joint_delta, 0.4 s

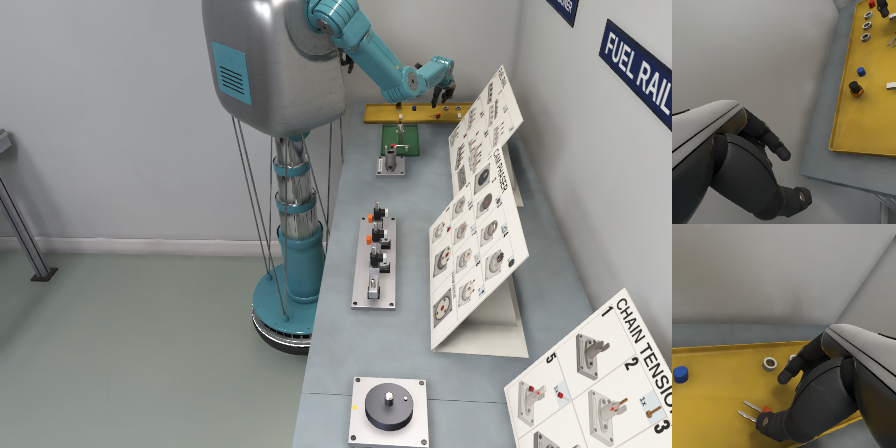R joints 36 12 -27 61 31 -48 20, 591 -141 927, 0 34 -94, 100 1 0, 23, tips 15 21 125, 15 74 126, 6 43 74. L joints 6 12 -20 127 -1 -92 23, 400 169 1024, 1 0 -100, -100 1 -1, 22, tips 15 -21 124, 16 -72 125, 7 -44 74. Torso joints 472. Base. Camera -858 -1297 1704, 50 64 -58, 76 -65 -6

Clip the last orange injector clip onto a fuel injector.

R511476496391527581445489t500507500i500491500m500500500 L500500500500500500500501t500500500m500501499 B500500500
